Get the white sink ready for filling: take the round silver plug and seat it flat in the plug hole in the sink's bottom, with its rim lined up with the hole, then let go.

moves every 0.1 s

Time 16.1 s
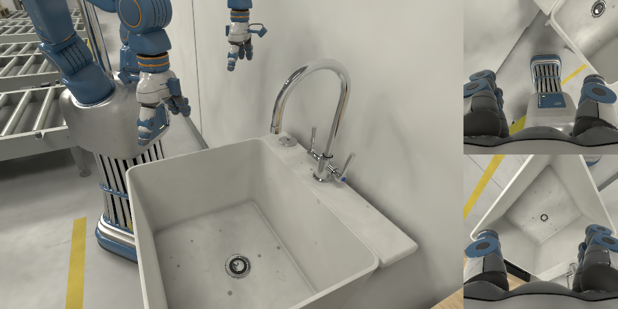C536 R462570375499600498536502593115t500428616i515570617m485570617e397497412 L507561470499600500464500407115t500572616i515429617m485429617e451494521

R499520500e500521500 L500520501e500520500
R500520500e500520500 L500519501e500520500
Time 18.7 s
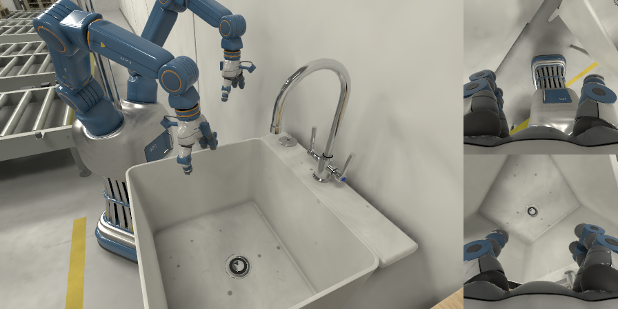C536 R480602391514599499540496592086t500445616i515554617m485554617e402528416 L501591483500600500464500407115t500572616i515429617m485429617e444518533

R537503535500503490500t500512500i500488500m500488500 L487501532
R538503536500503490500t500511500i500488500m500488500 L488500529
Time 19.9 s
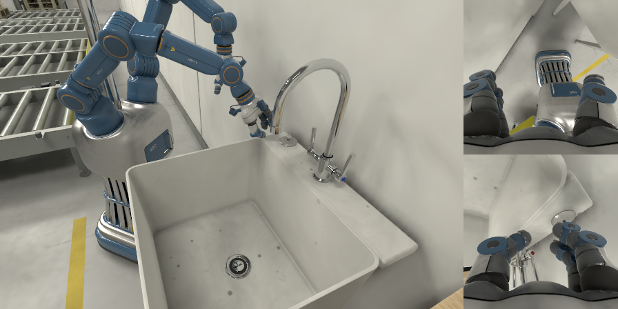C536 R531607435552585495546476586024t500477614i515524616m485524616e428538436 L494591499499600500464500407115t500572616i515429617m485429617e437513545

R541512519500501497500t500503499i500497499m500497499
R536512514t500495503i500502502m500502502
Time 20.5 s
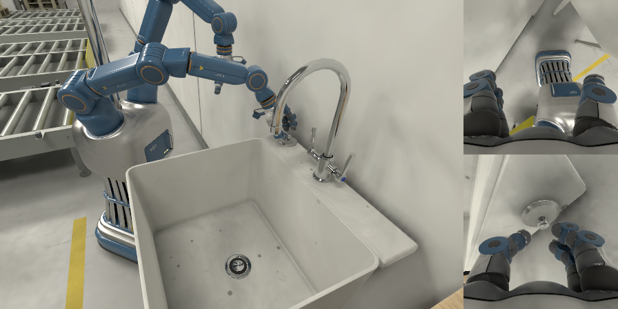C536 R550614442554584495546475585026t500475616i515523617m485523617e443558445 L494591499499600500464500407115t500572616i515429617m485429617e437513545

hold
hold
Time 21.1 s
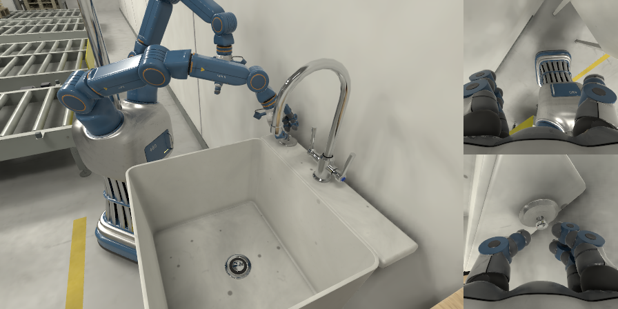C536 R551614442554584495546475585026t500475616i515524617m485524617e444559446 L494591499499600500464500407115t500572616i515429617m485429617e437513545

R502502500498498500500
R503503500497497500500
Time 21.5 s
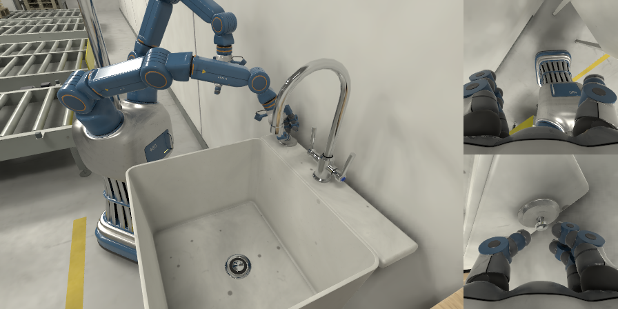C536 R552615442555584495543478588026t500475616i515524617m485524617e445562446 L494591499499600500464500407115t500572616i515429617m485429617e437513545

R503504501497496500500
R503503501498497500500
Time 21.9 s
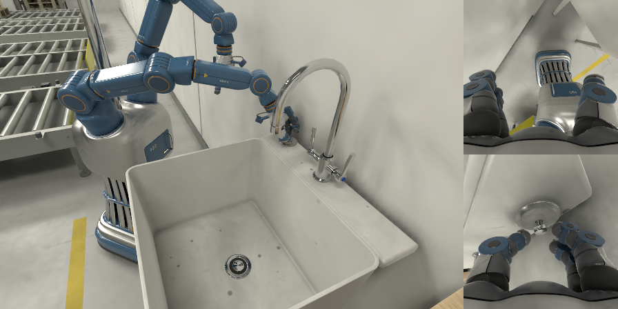C536 R553617443555584495538480590026t500475616i515524617m485524617e446565447 L494591499499600500464500407115t500572616i515429617m485429617e437513545

R500505500
R500504500
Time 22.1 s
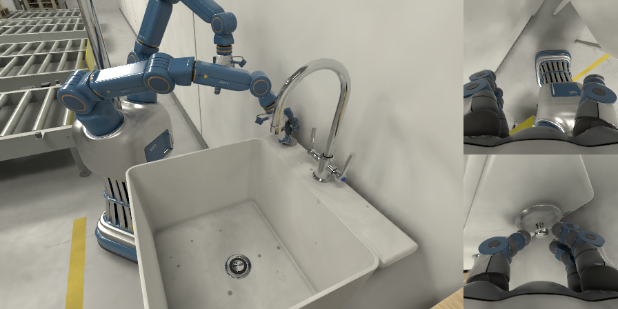C536 R553618443555584495538480590026t500475616i515524617m485524617e446565447 L494591499499600500464500407115t500572616i515429617m485429617e437513545

R500504499
R500499500
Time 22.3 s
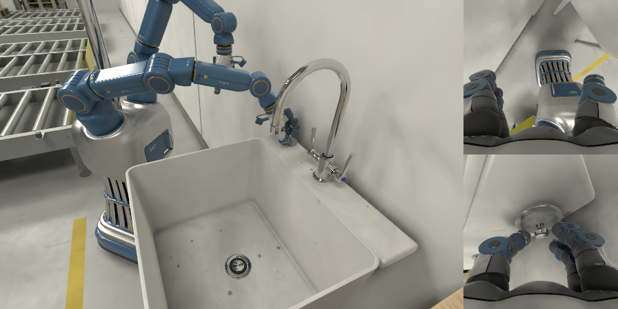C536 R553618443555583495538480590025t500476616i515524617m485524617e446565447 L494591499499600500464500407115t500572616i515429617m485429617e437513545

hold
hold
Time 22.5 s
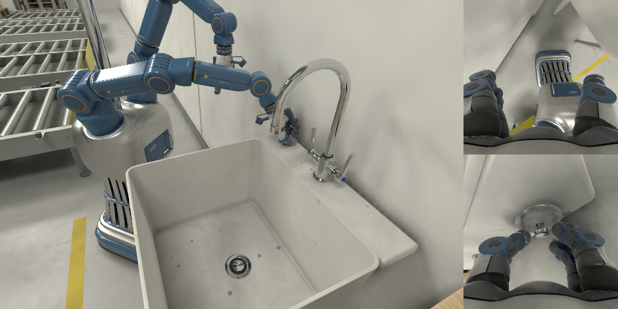C536 R553618443555584495539480590026t500475616i515524617m485524617e446566447 L494591499499600500464500407115t500572616i515429617m485429617e437513545

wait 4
Rt500503500i500498500m500498500
Rt500509500i500492500m500492500
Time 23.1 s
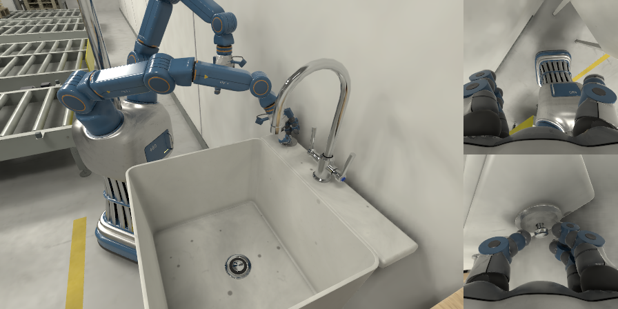C536 R553618443555584495539480590026t500475616i515524617m485524617e446566447 L494591499499600500464500407115t500572616i515429617m485429617e437513545

Rt500505500i500496500m500496500
Rt500504498i500497499m500497499
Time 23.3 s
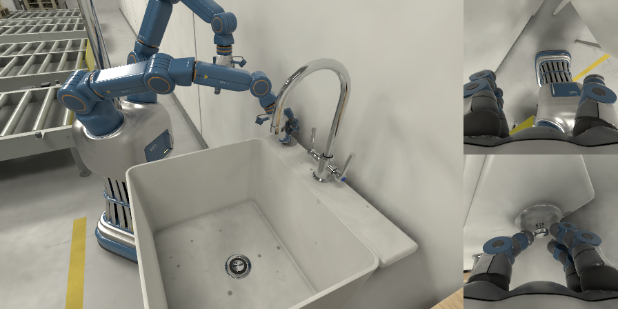C536 R553618443555584495539480590017t500480616i515520618m485520618e446566447 L494591499499600500464500407115t500572616i515429617m485429617e437513545

Rt500504500i500496500m500496500
Rt500505500i500495500m500495500
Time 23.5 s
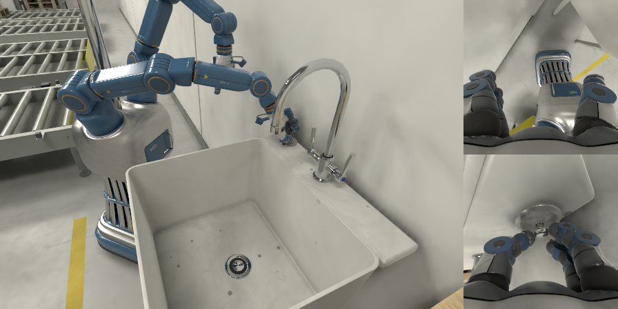C536 R553618443555584495539480590016t500481615i515519617m485519617e446566447 L494591499499600500464500407115t500572616i515429617m485429617e437513545

Rt500499500i500501500
Rt500501499i500498499m500500499
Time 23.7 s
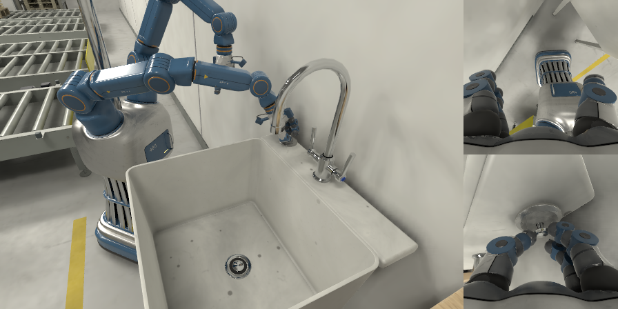C536 R553618443555584495539480590013t500482616i516519618m485517618e446565447 L494591499499600500464500407115t500572616i515429617m485429617e437513545

Rt500503498i500496498m500499499
R499497500t500505498m500499499
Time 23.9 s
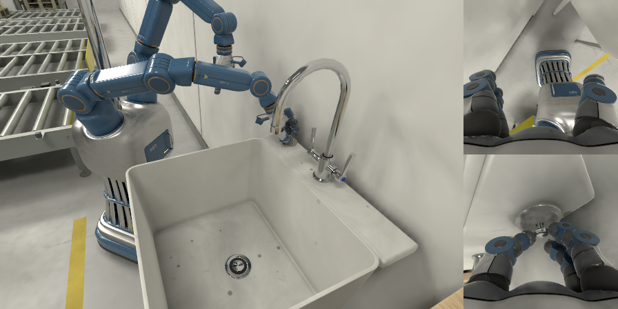C536 R553618443555584495539480590013t500482616i516519618m485516617e446566447 L494591499499600500464500407115t500572616i515429617m485429617e437513545

R497493500
R495487500i499496498
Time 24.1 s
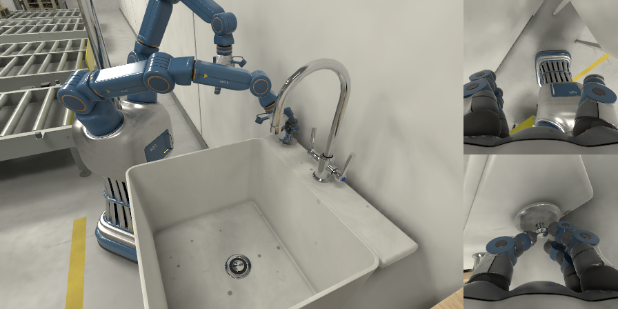C536 R553618443555584495539480590011t500483615i516519618m485515617e446564447 L494591499499600500464500407115t500572616i515429617m485429617e437513545

R494484500i498495498
R496488500
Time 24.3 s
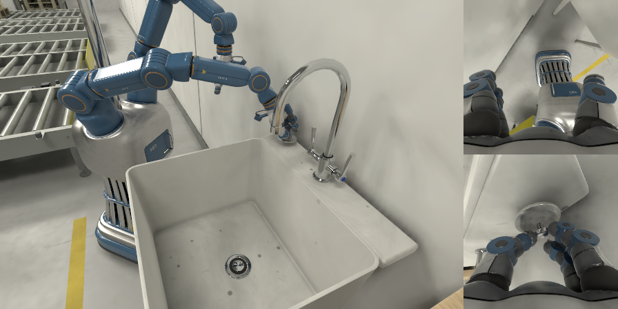C536 R552614443555584495539480590011t500484615i516519618m485515616e444561446 L494591499499600500464500407115t500572616i515429617m485429617e437513545

hold
hold
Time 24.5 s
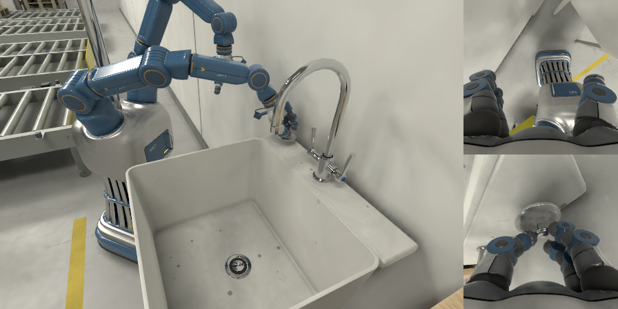C536 R551613443555584495539480590011t500484615i516519618m485515616e444560446 L494591499499600500464500407115t500572616i515429617m485429617e437513545

hold
R495499493500501500500
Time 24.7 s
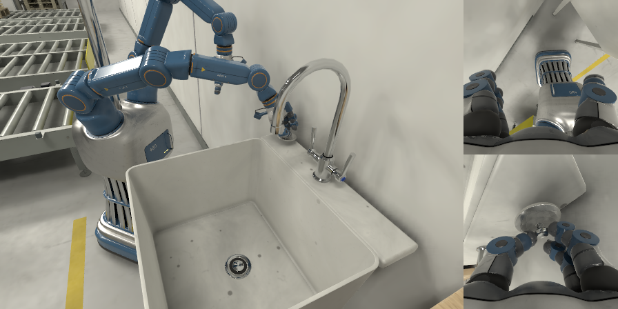C536 R551613443555584495539480590011t500484615i516519618m485515616e444560446 L494591499499600500464500407115t500572616i515429617m485429617e437513545

R490499486500503500500
R486499477500505499500
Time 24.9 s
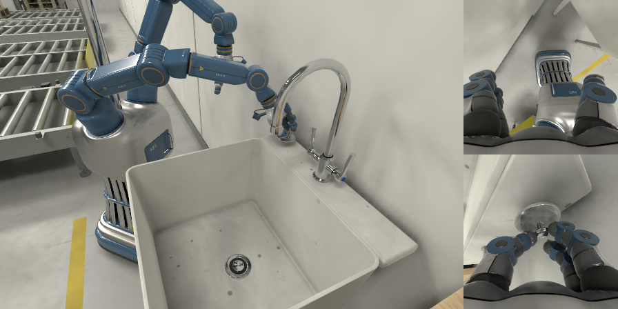C536 R550613440555584494540480589011t500484615i516519618m485515616e443557444 L494591499499600500464500407115t500572616i515429617m485429617e437513545

R483499472501507499500
R479499465501509500500
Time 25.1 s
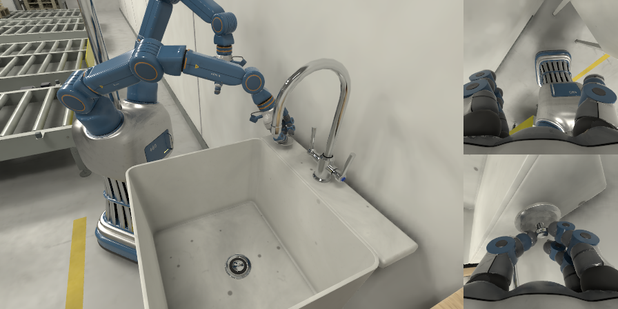C536 R546613434555583492545479587011t500484615i516519618m485515616e440553441 L494591499499600500464500407115t500572616i515429617m485429617e437513545

R476500461501510500500
R474503457501511500500
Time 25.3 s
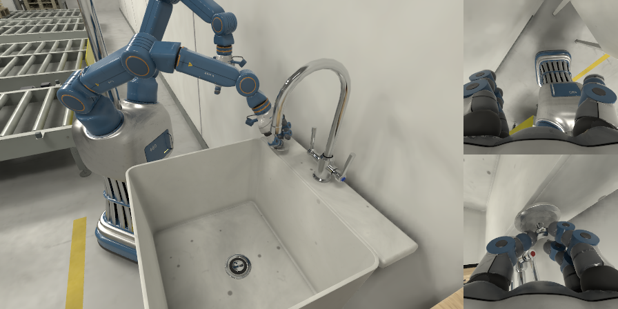C536 R541613425554583488551479583011t500484615i516519618m485515616e436548437 L494591499499600500464500407115t500572616i515429617m485429617e437513545

R473507456501511500500
R474512455501511499500
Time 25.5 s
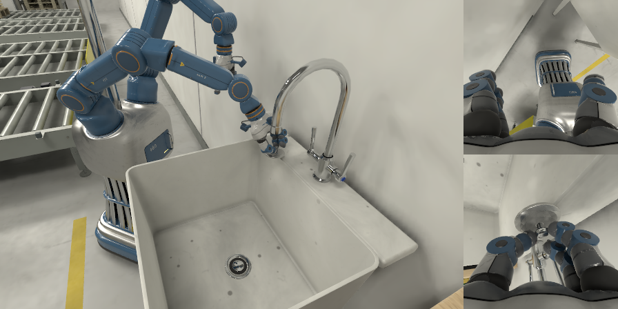C536 R535614416553583484558478579011t500484615i516519618m485515616e432545433 L494591499499600500464500407115t500572616i515429617m485429617e437513545

R474516456501512499500
R474521458500512500500
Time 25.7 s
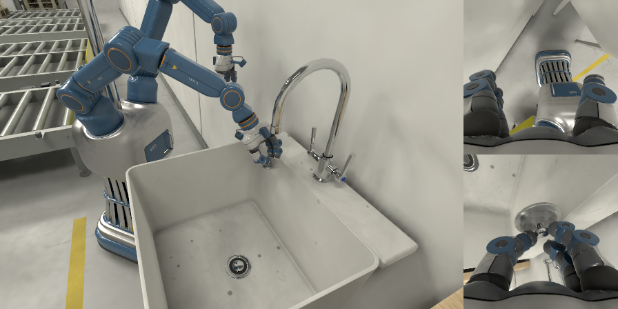C536 R531617408553583481563477574011t500484615i516519618m485515616e430544430 L494591499499600500464500407115t500572616i515429617m485429617e437513545

R475526461500512500500
R478532464501512500500
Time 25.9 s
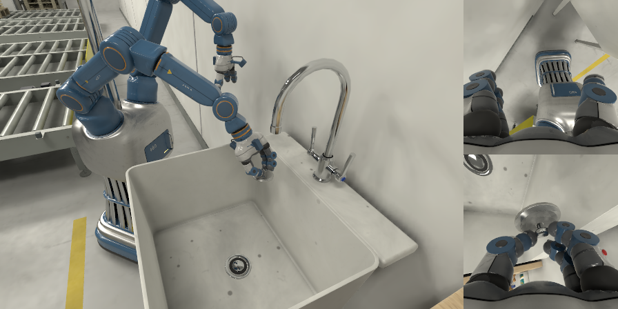C536 R525622399551583477569477568011t500484615i516519618m485515616e429544428 L494591499499600500464500407115t500572616i515429617m485429617e437513545

R481535467501511499500
R482538469501511499500t500502499i498494497
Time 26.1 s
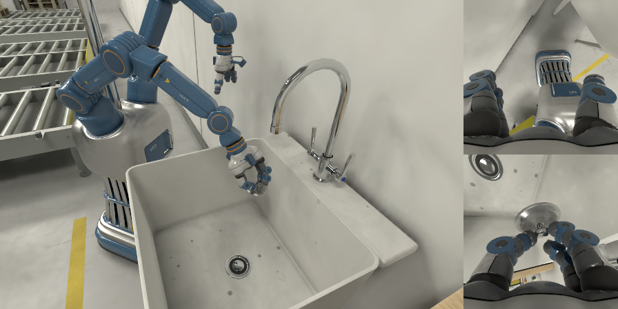C536 R520631390549583472576475560011t500484615i516519618m485515616e430547426 L494591499499600500464500407115t500572616i515429617m485429617e437513545

R483540471501511500500
R484541473501511500500
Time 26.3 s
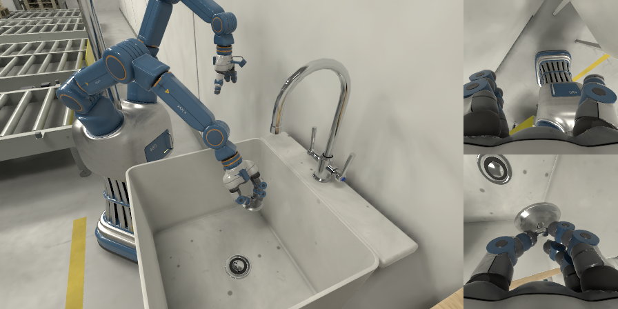C536 R516640383546583469581475553011t500483615i516519618m485515616e431551425 L494591499499600500464500407115t500572616i515429617m485429617e437513545

R484543474500511499500
R485544477500510499500
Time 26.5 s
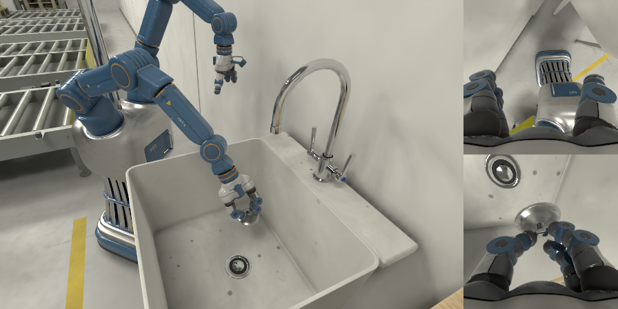C536 R514647379545583467584474548011t500483615i516519618m485515616e434557424 L494591499499600500464500407115t500572616i515429617m485429617e437513545

R487545480500507499500
R489547483500504500500
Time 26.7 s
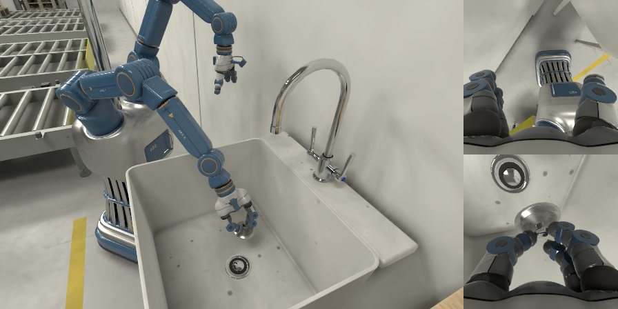C536 R511657374543583464587474542011t500483615i516519618m485515616e436563423 L494591499499600500464500407115t500572616i515429617m485429617e437513545

R491549486
R494547490
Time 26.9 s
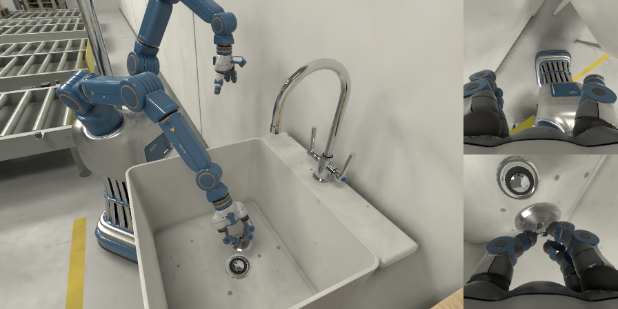C536 R508671370541583463588474540011t500483615i516518618m485515616e437572421 L494591499499600500464500407115t500572616i515429617m485429617e437513545

R495543492
R496537494
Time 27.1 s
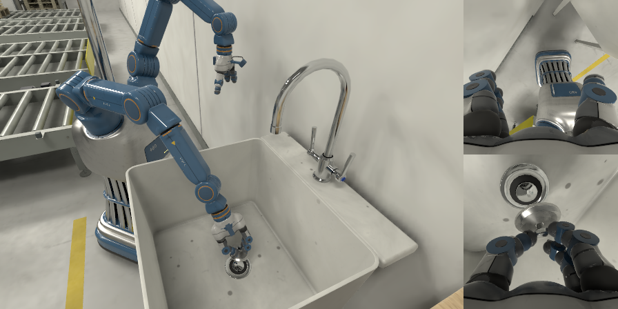C536 R507680368541583463588474540011t500483615i516518618m485515616e438581419 L494591499499600500464500407115t500572616i515429617m485429617e437513545

R497530496
R498522497
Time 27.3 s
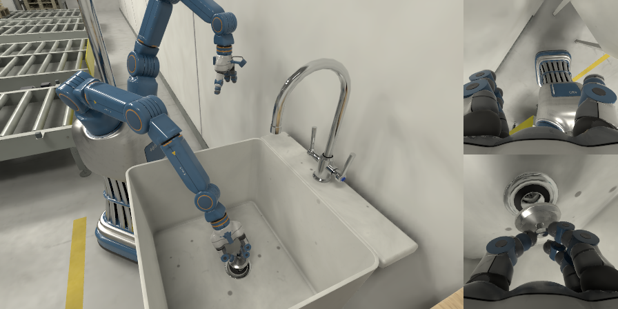C536 R506687367542583463588474540011t500483615i516518618m485515616e438588418 L494591499499600500464500407115t500572616i515429617m485429617e437513545

R499515498
R499507499
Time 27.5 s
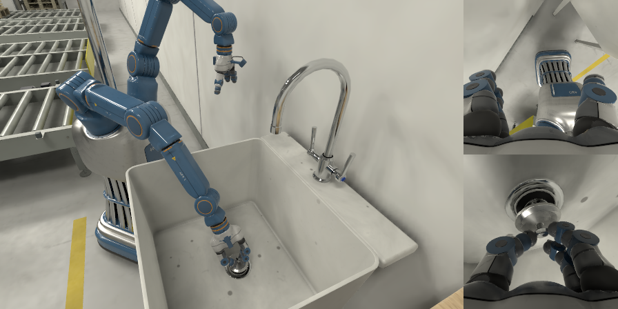C536 R506691366542583463588474540011t500483615i516518618m485515616e437592418 L494591499499600500464500407115t500572616i515429617m485429617e437513545

R500501501500500499500
hold
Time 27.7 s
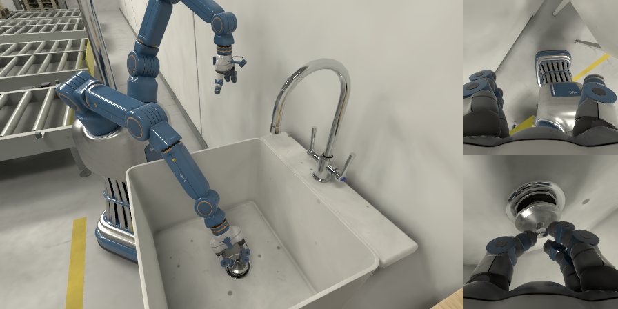C536 R506692367542583463588473540011t500483615i516518618m485515616e437592418 L494591499499600500464500407115t500572616i515429617m485429617e437513545

R500499500
hold
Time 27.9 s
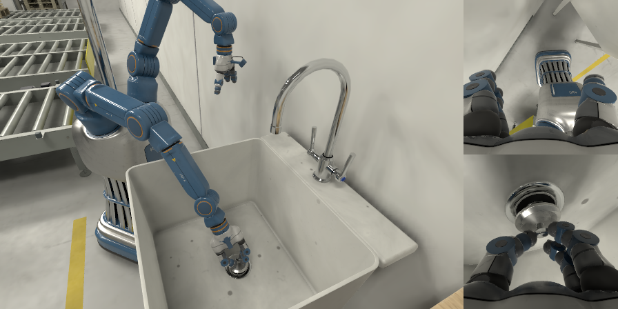C536 R506692367542583463588473540011t500483615i516518618m485515616e437592418 L494591499499600500464500407115t500572616i515429617m485429617e437513545

R500502500
R500504501
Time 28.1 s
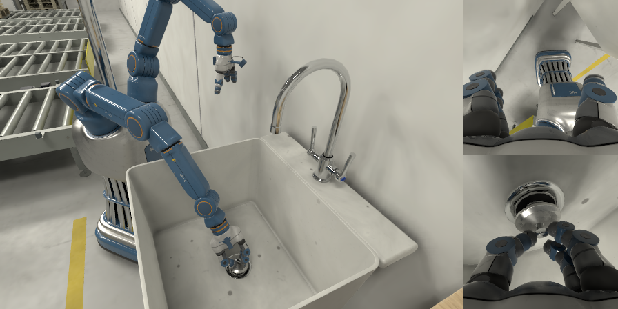C536 R506692366542583463588473540011t500483615i516518618m485515616e437592418 L494591499499600500464500407115t500572616i515429617m485429617e437513545

R500505501
R501505501
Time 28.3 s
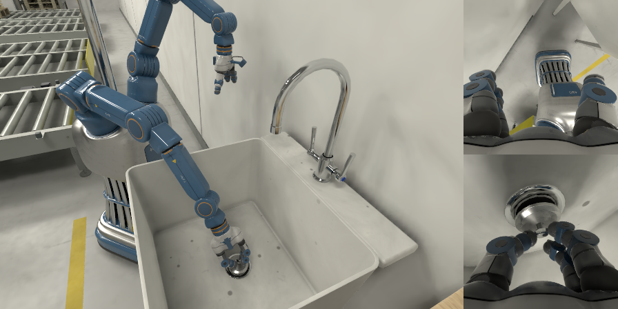C536 R507693367542583463588473540011t500483615i516518618m485515616e437594418 L494591499499600500464500407115t500572616i515429617m485429617e437513545

R500505501
R500504500
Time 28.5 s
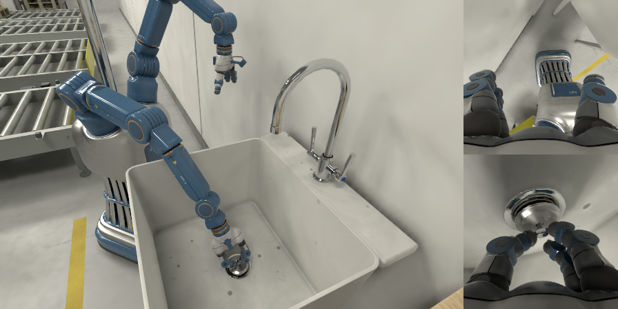C536 R507694367542583463588473540011t500483615i516518618m485515616e437595418 L494591499499600500464500407115t500572616i515429617m485429617e437513545

R500504499
R500504500
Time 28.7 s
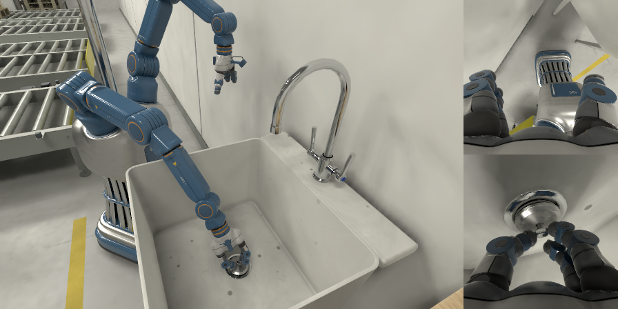C536 R507695367542583463588473540011t500483615i516518618m485515616e437596418 L494591499499600500464500407115t500572616i515429617m485429617e437513545

R500504500
R500499500
